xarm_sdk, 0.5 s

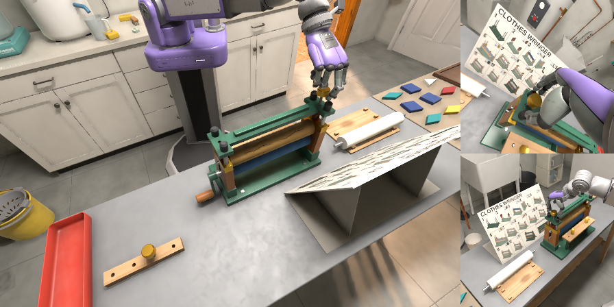R 521 472 270, 0 0 -100, 94 35 0, 46, tips 15 17 122, 24 78 123, 6 78 123, -8 31 78, -18 32 71. Base. Camera 991 240 586, -65 -4 -76, 2 100 -7
arm.set_servo_cartesian([521.0, 472.4, 269.5, -179.8, -0.3, 110.6])
arm.set_gripper_position(424)
arm.move_thumb(14.9, 16.7, 121.8)
arm.move_index(24.0, 77.8, 122.7)
arm.move_middle(6.4, 78.5, 123.0)
arm.move_ring(-8.4, 31.4, 78.4)
arm.move_little(-18.4, 32.3, 70.6)
base.move(0.0, 0.0, 0.0)

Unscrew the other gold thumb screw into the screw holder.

arm.set_servo_cartesian([521.1, 472.6, 269.5, -179.8, 0.2, 70.6])
arm.move_thumb(15.0, 16.7, 121.8)
arm.move_index(23.9, 78.3, 122.6)
arm.move_middle(6.4, 78.6, 123.0)
arm.move_ring(-8.4, 31.3, 78.2)
arm.move_little(-18.2, 32.5, 71.1)
